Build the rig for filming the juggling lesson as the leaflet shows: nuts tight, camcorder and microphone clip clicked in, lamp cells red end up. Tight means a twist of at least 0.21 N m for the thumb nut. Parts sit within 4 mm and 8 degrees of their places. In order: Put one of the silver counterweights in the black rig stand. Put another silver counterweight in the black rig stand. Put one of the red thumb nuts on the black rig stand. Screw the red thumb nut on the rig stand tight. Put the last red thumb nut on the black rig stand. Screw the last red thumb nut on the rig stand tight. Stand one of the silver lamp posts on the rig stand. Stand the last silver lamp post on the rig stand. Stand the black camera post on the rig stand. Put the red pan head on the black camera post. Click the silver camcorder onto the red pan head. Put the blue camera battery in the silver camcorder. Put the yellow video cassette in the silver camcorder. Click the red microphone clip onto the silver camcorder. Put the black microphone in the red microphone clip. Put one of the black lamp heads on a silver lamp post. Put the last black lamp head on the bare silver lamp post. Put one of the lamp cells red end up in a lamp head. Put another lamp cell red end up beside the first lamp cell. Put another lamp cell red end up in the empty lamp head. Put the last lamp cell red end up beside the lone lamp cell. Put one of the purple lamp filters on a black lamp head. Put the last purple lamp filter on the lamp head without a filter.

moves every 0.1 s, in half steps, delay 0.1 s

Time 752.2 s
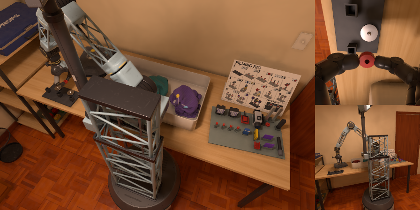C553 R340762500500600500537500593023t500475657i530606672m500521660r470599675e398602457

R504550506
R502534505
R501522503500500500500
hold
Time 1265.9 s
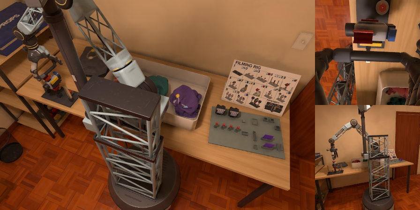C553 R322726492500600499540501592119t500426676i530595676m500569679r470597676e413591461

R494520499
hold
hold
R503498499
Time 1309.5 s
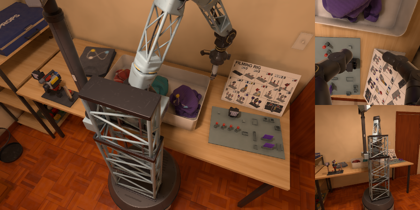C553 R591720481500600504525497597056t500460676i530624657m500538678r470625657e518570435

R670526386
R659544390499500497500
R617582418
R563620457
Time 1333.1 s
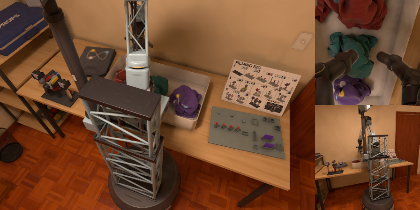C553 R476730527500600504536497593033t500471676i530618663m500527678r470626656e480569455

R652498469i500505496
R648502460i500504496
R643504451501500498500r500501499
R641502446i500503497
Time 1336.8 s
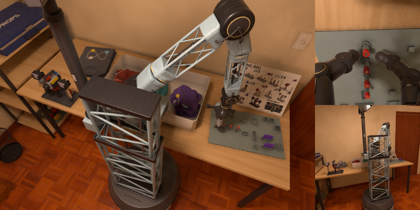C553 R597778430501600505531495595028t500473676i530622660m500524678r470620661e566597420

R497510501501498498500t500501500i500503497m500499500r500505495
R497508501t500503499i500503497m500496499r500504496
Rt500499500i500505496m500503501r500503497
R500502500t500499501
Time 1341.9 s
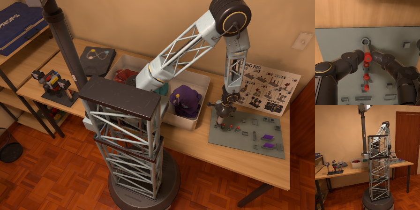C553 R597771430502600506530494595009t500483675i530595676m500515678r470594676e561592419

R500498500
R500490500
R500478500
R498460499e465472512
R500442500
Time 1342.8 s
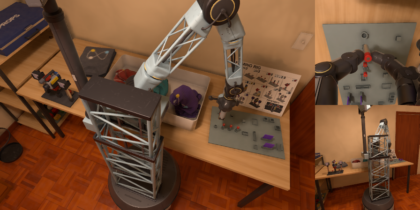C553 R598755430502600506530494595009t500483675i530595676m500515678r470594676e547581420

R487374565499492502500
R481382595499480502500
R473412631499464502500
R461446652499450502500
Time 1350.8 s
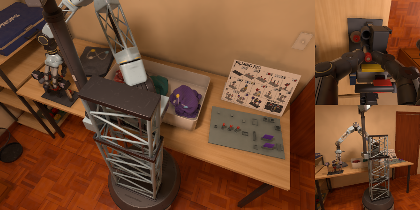C553 R343737493495599491462490408008t500483676i530595676m500515678r470594676e436596487

Rt500499500m500501500
hold
Rt500499500m500501500
Rm500501500
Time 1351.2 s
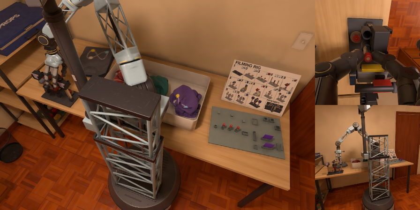C553 R343737493495599491462490408012t500482676i530595676m500517678r470594676e436596487

Rt500496500i500504498m500505500r500504498
Rt500495499m500506500
Rt500497499
Rt500498500i500512494m500501500r500511494
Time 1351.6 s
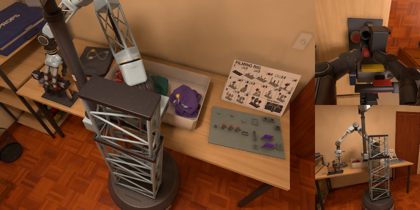C553 R343737493495599491462490408020t500478676i530598674m500521678r470597674e436596487

Ri500517490r500513493
R500498500i500518488r500519489
Ri500514490r500513492
Ri500510493r500511492
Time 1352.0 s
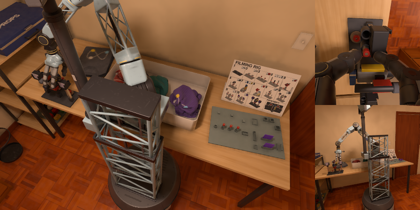C553 R343737493495599491462490408021t500477676i530616664m500522678r470614665e436596487

Ri500506495r500508494
Rr500506495
Ri500502498
hold
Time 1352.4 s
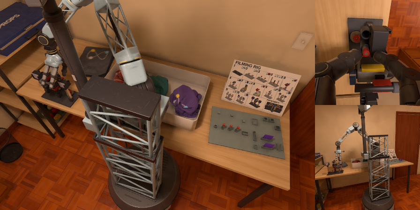C553 R343737493495599491462490408021t500477676i530624658m500521678r470624658e436596487

hold
R503488499t500496500m500503500
R504474500
R510456503t500497500
R518450509
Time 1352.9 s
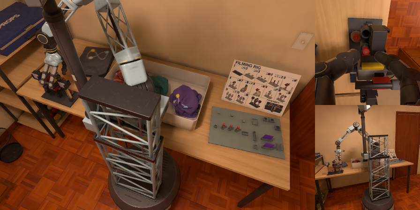C553 R343734493495599491462490408027t500474676i530624657m500524678r470624657e437595486

R546460520
R578476533
R605490544
R622496552500502500500
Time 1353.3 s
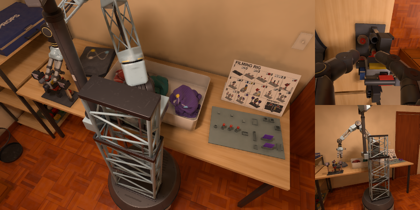C553 R354727498494600492462490408028t500473676i530625657m500524678r470624657e447589484

R636498558498510499500
R645496563498518499500e586466473
R658496569499534497500
R664498570501548498500
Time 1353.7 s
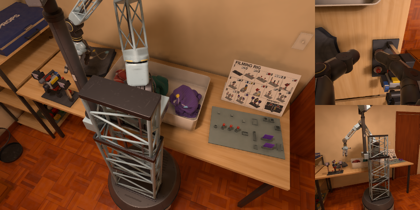C553 R383726510493599492454490412028t500473676i530625657m500524678r470624657e465583480

R668498567501556498500
R668498561499558497500
R669496550499558497500
R671498537501558498500
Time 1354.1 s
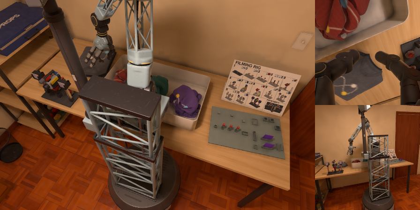C553 R417726523491599495423490436028t500473676i530625657m500524678r470624657e481576471

R676498526501558498500
R677498518499558497500
R678500508499558497500
R681502493500556496500
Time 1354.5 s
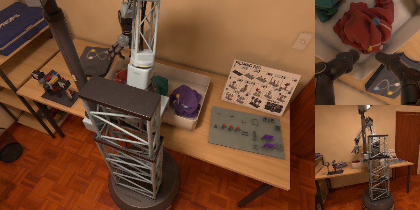C553 R453725528490599498404490473028t500473676i530625657m500524678r470624657e492571460

R680500484500556496500
R679502479499558497500
R681500469499558497500
R683498455499558497500
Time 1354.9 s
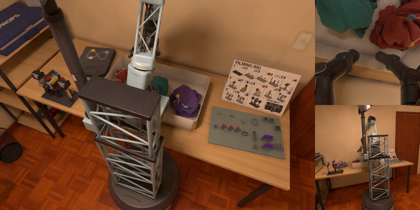C553 R490726525491600502401490514028t500473676i530625657m500524678r470624657e499569450

R678498439499556497500
R671502429499556497500
R665502424499558497500
R661500418497558496500
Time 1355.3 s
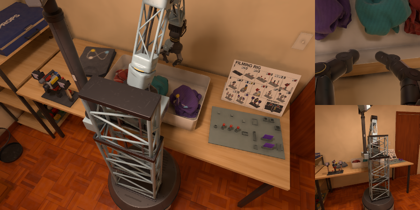C553 R526726512492600505415491552028t500473676i530625657m500524678r470624657e506567440

R655500417497558496500
R649498416497556496500
R646498412497556496500
R646498404499558497500
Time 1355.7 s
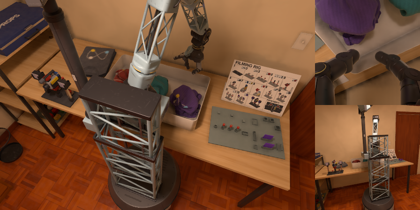C553 R558726494495600507443491582028t500473676i530625657m500524678r470624657e512567434

R645500392498558499500
R642500379498558499500
R623504364496556498500
R603506350496556498500
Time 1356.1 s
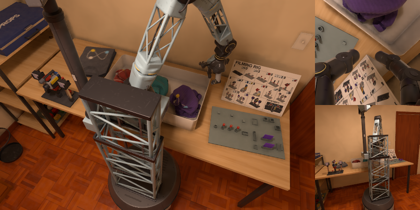C553 R587725471498600508482492598028t500473676i530625657m500524678r470624657e520569429

R587508342496558498500
R578516342496556498500
R563554364498544499500
R546596394498530499500
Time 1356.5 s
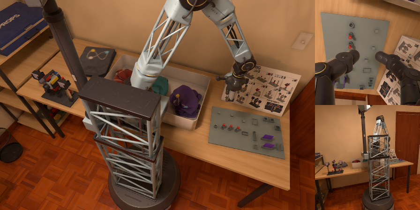C553 R604728439501600507521493597028t500473676i530625657m500524678r470624657e528571422

R524628441498516499500
R508638479
R496630503
R495616506
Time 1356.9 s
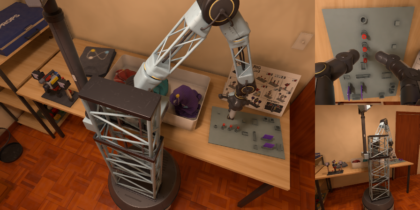C553 R609754427501600507532493595028t500473676i530625657m500524678r470624657e548582419

R496594505
R496574503
R499550502
R500534500
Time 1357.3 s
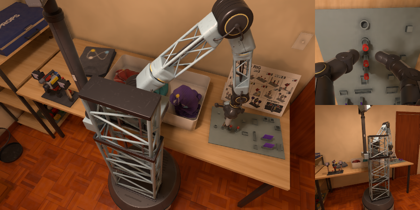C553 R608772427501600506531494595028t500473676i530625657m500524678r470624657e564594419

R499518502
hold
hold
hold
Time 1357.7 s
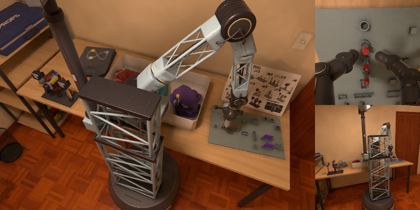C553 R608775428501600506531493595028t500473676i530625657m500524678r470624657e567598418

R501504498t500501500m500499500
R501510498t500502499i500500501m500497499
R500516500t500505499i500496504m500492498r500496504
R499518502t500501500i500499500m500499500r500501500
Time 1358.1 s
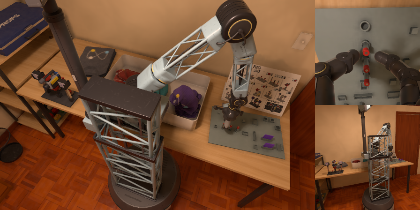C553 R608776427501600507531493595025t500474675i530625657m500523678r470624657e568598418

R500518500t500503499i500499501m500496499r500499501
R501516498t500499501i500503497m500503501r500502498
R499512497i500505496
R501508498
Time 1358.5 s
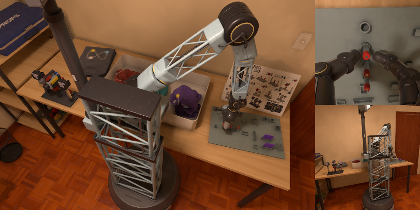C553 R608780427501600507531493595021t500476675i530622659m500520677r470623659e570601418

R500504500i500502498
R500502500
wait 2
Rt500504500m500497500r500502498
Rt500506500m500496500
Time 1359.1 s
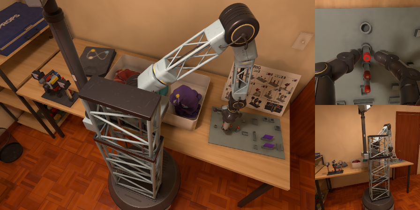C553 R608781427501600507531493595024t500475676i530625657m500522678r470623659e571602417

Rm500496500
Rt500506500m500496500
Rt500506500m500496500
Rt500506500m500496500
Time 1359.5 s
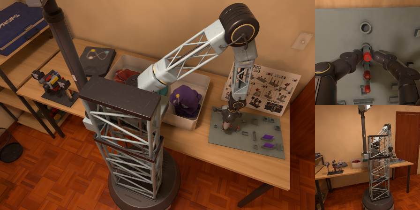C553 R608781427502600507531493595014t500481676i530625657m500518678r470622659e571602417

Rt500502499m500498499
Rt500504498i500496503m500492497r500501499
Rt500507497i500493506m500487495r500496503
Rt500508496i500493506m500487494r500493506
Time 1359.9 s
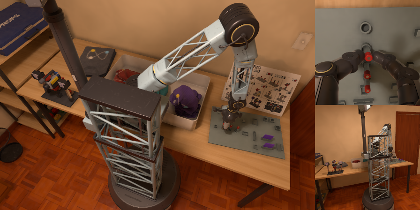C553 R608781427502600507531493595010t500483676i530624658m500517678r470622660e571602418

Rt500509496i500492506m500486495r500492506
Ri500492506m500487495r500494504
Ri500492506r500495503
Ri500492505r500494504
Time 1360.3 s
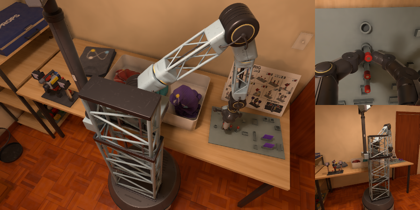C553 R608781427502600507531493595009t500484676i530614665m500516678r470611668e571602418

Ri500492505r500493504
Ri500492505r500494504
Ri500492504r500496502
Rr500497502
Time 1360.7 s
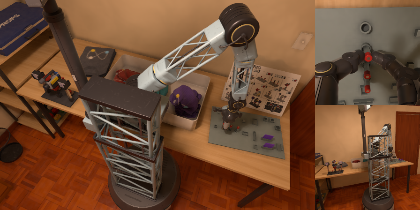C553 R608781427502600507531493595009t500484676i530604672m500516678r470604672e571602418

hold
Ri500496502r500498501
Rr500500499
hold
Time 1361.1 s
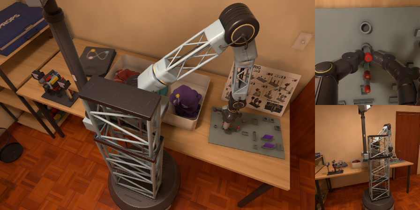C553 R608781427502600507531493595009t500484676i530597675m500516678r470600674e571602417

Rr500498501
R500498500i500499500r500495502
R500494500
R500492500
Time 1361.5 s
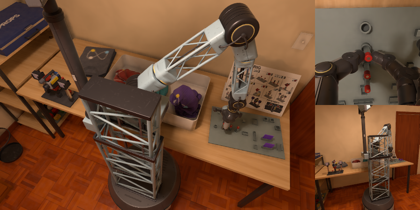C553 R608781427502600507531493595009t500484676i530594676m500516678r470597675e571602417

R500490500r500498501
R501486498
R500482500
R500476500e481482511
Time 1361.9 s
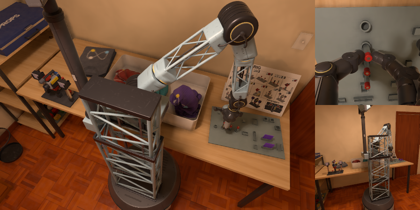C553 R609778427502600507531493595009t500484676i530594676m500516678r470595676e570600418

R500470500
R500468500
R498472499
R498482499
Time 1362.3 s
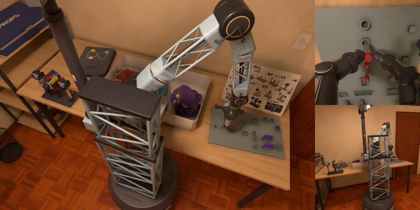C553 R608772427502600507531493595009t500484676i530594676m500516678r470594676e566596419

R500492500
hold
hold
hold
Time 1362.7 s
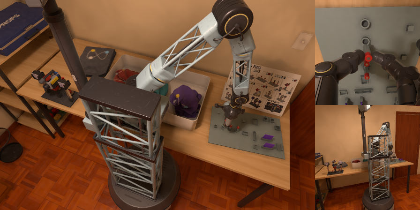C553 R609771427502600507531493595009t500484676i530594676m500516678r470594676e564595419

R497490501
R497478501
R498458499
R500442500
R500426500
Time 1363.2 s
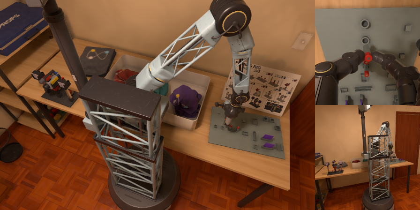C553 R608766427502600507531493595009t500484676i530594676m500516678r470594676e560592419

R499412502
R494396513
R486384529
R473376556500492500500
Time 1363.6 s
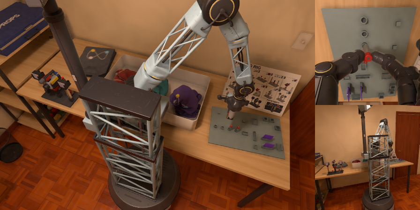C553 R608749428502600507531493595009t500484676i530594676m500516678r470594676e546581420

R462380584499480502500
R452408619499462502500
R444444644499450502500
R431474658499444502500
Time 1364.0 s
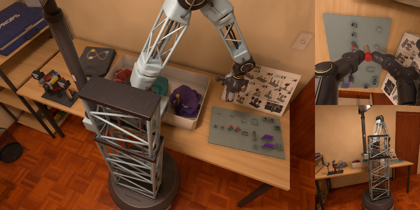C553 R601725444502600507518493598009t500484676i530594676m500516678r470594676e525570423

R415490659502442501500
R395498645502440501500
R382500626502440501500
R370500611502442501500
